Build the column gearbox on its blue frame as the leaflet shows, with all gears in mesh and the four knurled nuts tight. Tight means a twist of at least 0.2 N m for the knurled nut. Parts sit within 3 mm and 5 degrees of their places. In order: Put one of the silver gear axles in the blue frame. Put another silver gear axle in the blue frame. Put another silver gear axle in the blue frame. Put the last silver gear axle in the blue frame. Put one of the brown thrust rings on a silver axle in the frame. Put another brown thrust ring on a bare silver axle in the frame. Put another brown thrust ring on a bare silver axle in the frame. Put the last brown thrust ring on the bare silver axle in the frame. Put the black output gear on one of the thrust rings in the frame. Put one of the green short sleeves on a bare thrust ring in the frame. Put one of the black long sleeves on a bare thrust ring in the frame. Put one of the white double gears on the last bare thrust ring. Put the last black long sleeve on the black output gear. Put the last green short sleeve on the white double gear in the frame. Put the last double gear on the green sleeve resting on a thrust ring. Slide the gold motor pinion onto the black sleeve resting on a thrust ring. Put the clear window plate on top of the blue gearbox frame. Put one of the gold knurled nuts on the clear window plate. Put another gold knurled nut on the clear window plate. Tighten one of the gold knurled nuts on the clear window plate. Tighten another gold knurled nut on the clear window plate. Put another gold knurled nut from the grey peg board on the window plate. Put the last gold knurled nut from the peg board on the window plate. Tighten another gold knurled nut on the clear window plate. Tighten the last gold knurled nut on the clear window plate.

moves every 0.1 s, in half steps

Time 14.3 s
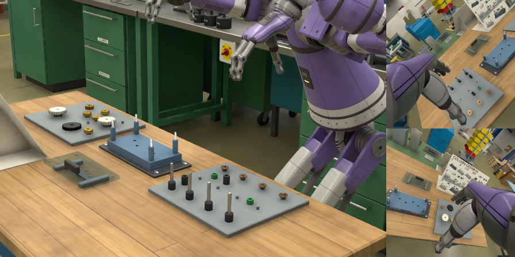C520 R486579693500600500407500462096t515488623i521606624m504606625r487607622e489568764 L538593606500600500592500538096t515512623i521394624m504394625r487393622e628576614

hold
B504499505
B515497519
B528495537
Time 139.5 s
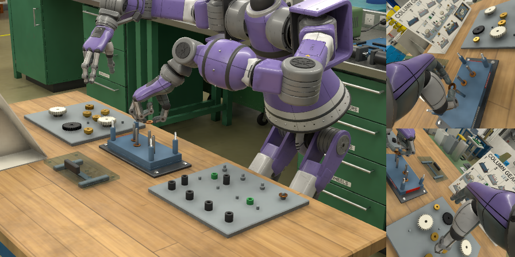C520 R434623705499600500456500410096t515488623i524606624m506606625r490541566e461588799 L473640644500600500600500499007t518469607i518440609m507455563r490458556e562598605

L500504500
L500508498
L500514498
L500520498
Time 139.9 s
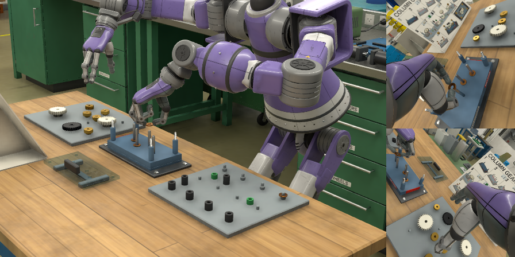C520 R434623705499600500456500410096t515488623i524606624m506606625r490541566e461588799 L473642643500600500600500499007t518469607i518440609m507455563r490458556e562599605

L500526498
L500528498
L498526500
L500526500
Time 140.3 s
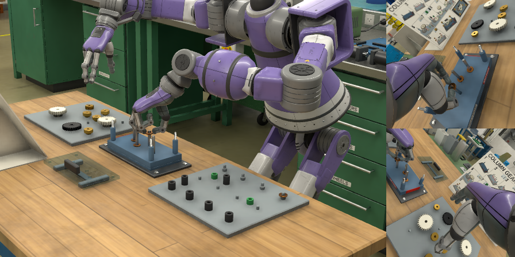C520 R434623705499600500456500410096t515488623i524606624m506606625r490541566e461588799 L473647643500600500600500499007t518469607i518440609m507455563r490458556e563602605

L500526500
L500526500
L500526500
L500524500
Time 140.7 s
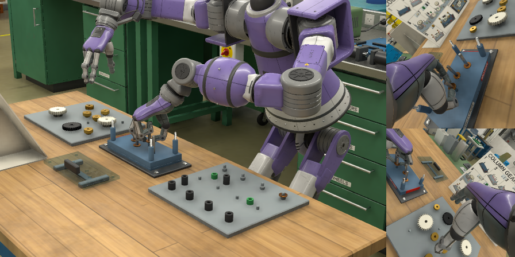C520 R434623705499600500456500410096t515488623i524606624m506606625r490541566e461588799 L473653643500600500600500499007t518469607i518440609m507455563r490458556e563605606

L500524500t498496498i501507496r500499500
L500522500
L500516500
L500510500
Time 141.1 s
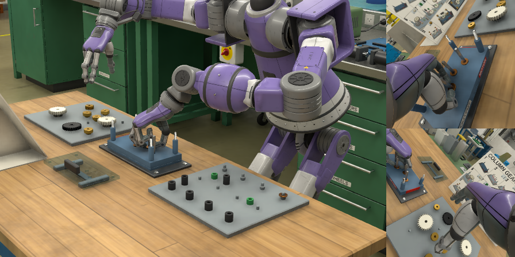C520 R434623705499600500456500410096t515488623i524606624m506606625r490541566e461588799 L473657643500600500600500499007t517469607i518440608m507455563r490457556e563608607

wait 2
Lt500497498i501504498
L500500500t500499500i500501500
Lt500501500i500499500
Lt500502500i500498500
Lt500503500i500497500
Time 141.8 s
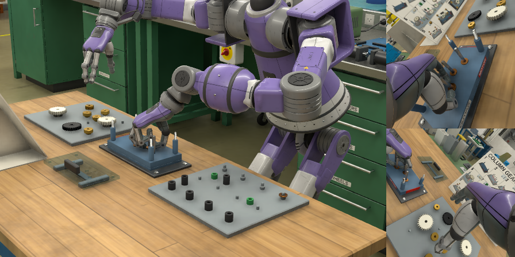C520 R434623705499600500456500410096t515488623i524606624m506606625r490541566e461588799 L473657643500600500600500499009t517470607i518439608m507455563r490457556e563608607

L500498500t500503500i500497500
Lt500505500i499493500m500501503r500501502
Lt500503499m500501506r500502506
Li499496499m500502507r500503507
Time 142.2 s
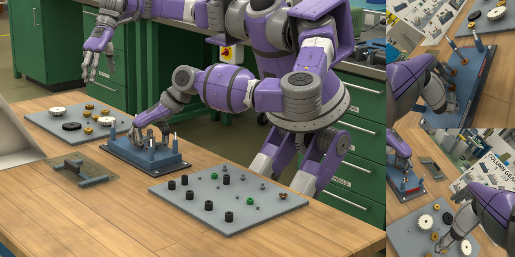C520 R434623705499600500456500410096t515488623i524606624m506606625r490541566e461588799 L473657643500600500600500499015t517474607i517433608m507456566r490458558e563608607

Lm500501507r500502507
Lm500500505
L500496500r500500503
L500484500m500500502e498486496
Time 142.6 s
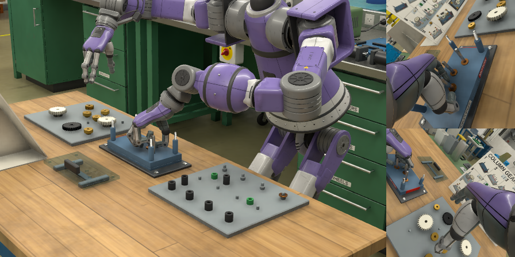C520 R434623705499600500456500410096t515488623i524606624m506606625r490541566e461588799 L473656643500600500600500499016t517475606i517432607m507456573r490460565e563608607

L500466500e497476494
L500442500
L500428500t500502500i500498500
L500430500
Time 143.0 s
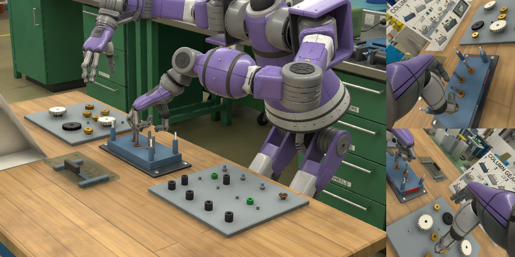C520 R434623705499600500456500410096t515488623i524606624m506606625r490541566e461588799 L473644643500600500600500499017t517475606i517431607m507457574r490460566e562601605

L507440493
L524454479
L544468463
L565478449e580480481
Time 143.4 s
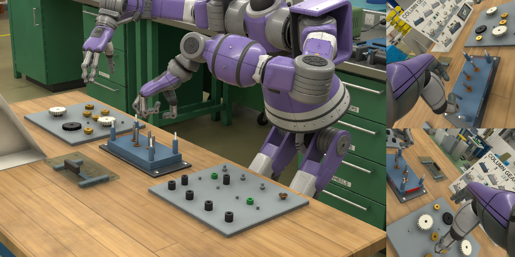C520 R434623705499600500456500410096t515488623i524606624m506606625r490541566e461588799 L480635637500600500600500499018t517477606i517430608m507457574r490460566e568597603

L580486437
L583492433
L583498433
L583500433
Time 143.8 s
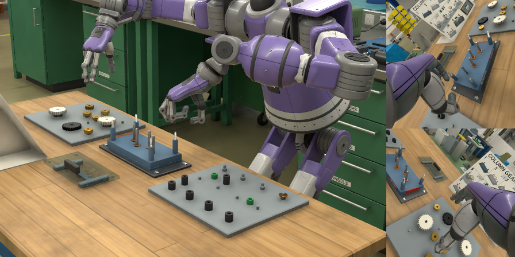C520 R434623705499600500456500410096t515488623i524606624m506606625r490541566e461588799 L498633623500600500600500499018t517477606i517430608m507457574r490460566e590594601

L583500433
L583502433
L583500433
L585500430
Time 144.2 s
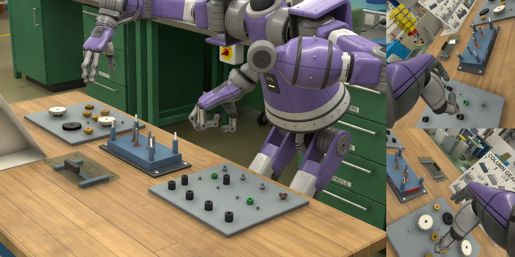C520 R434623705499600500456500410096t515488623i524606624m506606625r490541566e461588799 L516633608500600500600500499018t517477606i517430608m507457574r490460566e612592605

L583500433
L583500433
L585502430
L583508433
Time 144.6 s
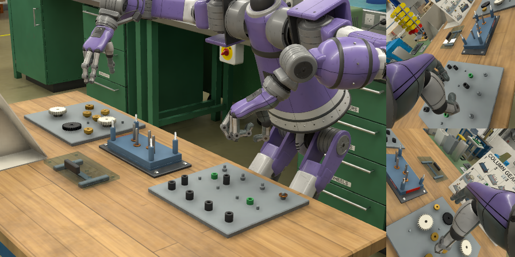C520 R434623705499600500456500410096t515488623i524606624m506606625r490541566e461588799 L534633594500600500600500499018t517477606i517430608m507457574r490460566e627588613

L581516433
L577530435
L568546444
L550562460
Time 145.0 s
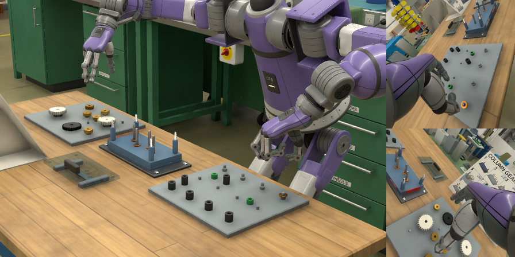C520 R434623705499600500456500410096t515488623i524606624m506606625r490541566e461588799 L548639582500600501600500499018t517477606i517430608m507457574r490460566e634585618

L529564475
L515552488498500500500
L506532497
L502514500
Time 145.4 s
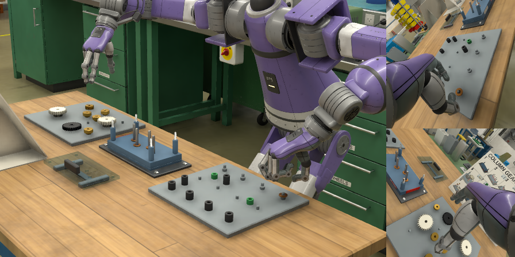C520 R434623705499600500456500410096t515488623i524606624m506606625r490541566e461588799 L553651579500600500600500499018t517477606i517430608m507457574r490460566e634585618

hold
hold
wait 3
L498506500
L498512502
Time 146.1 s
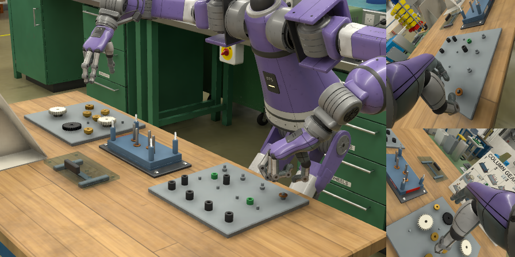C520 R434623705499600500456500410096t515488623i524606624m506606625r490541566e461588799 L553651579500600500600500499018t517477606i517430608m507457574r490460566e634585618

L498520502
L500528500
L500532500
L500532500t500497500i500503500
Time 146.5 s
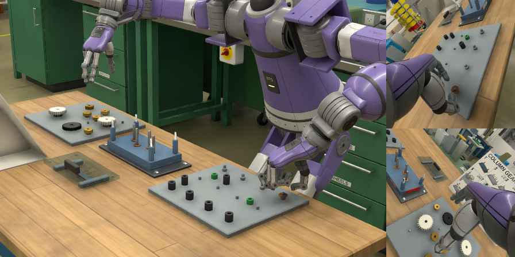C520 R434623705499600500456500410096t515488623i524606624m506606625r490541566e461588799 L552657579500600500600500499018t517477606i517430608m507457574r490460566e633586617

L500522500t501495500i501505500
L500514500
L500508502i501505500
Lt500498500i500505500
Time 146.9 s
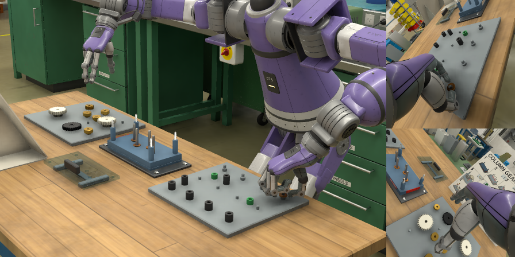C520 R434623705499600500456500410096t515488623i524606624m506606625r490541566e461588799 L552660579500600500600500499011t517472606i518435608m507457574r490460566e632587617

L500500500i500505500
Lt500498500i500505500
Lt500497500i500505500
Lt500500499i500501499
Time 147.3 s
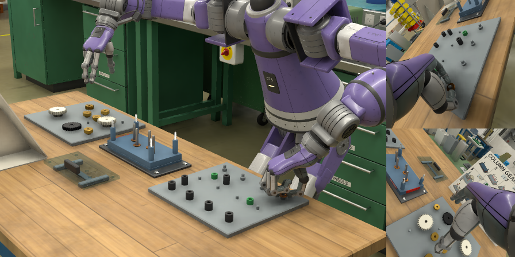C520 R434623705499600500456500410096t515488623i524606624m506606625r490541566e461588799 L552660579500600500600500499007t517470607i518440608m507457574r490460566e632587617

Lt500498498i500502498m500500498r500500499
Lt501497498i501502498m500500497r500500497
L502502500502500500500t501496499i501503499m500500497
Li501504499m500500497r500500497
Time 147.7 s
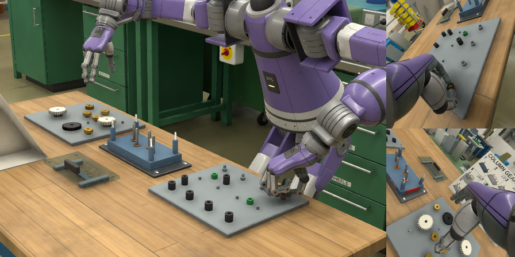C520 R434623705499600500456500410096t515488623i524606624m506606625r490541566e461588799 L552660579500600500600500499006t518469606i518439607m507457572r490460564e632587617

L500502500i501506498m500500497r500500497
Lm500500497
Lm500500497r500500497
hold
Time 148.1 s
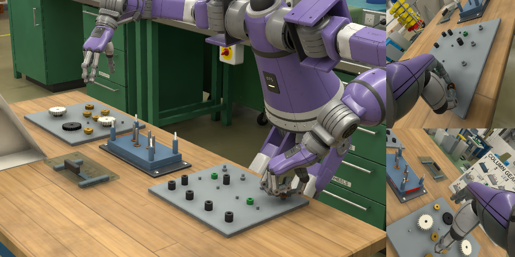C520 R434623705499600500456500410096t515488623i524606624m506606625r490541566e461588799 L552660579500600501600500499006t518469606i519439608m507457568r490460561e632587616

Lm500500497r500499497
hold
hold
Lm500499498r500499498
Rt500505502i500499501m500499500
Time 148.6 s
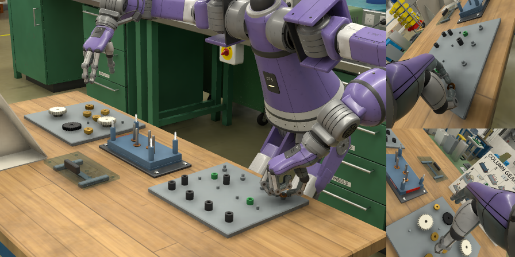C520 R434623705499600500456500410096t515488623i524606624m506606625r490541566e461588799 L552660579500600501600500499006t518469606i519439608m507456564r490458557e632587616

R493506495t500513502i500493501m500493500 L500496500
R485512490500498498500t500517501i500488501m500488500 L500486500
R465528478500496498500t500513500i500486501m500488500 L500468500
R448542467500496500500t499504499i500488500m500488500 L500450500
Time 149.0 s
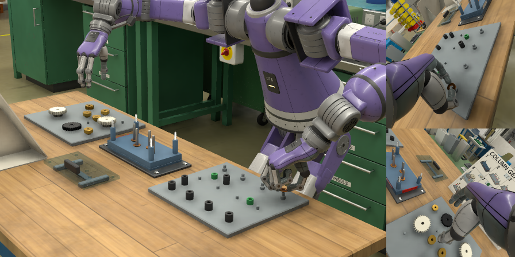C520 R429627702500600500458500409074t515504624i524592626m506594625r490541566e459589796 L553655579500600501600500499006t518469607i519440608m507456564r490458556e633586617

R435556459500494500500t499503500i500495500m500495500 L492432505500502500500
R431566457498492500500i500497500m500495500 L481422512500504500500
R440576464498492502500t500502500 L463426526500506500500
R457580475498494502500 L442434543500508500500
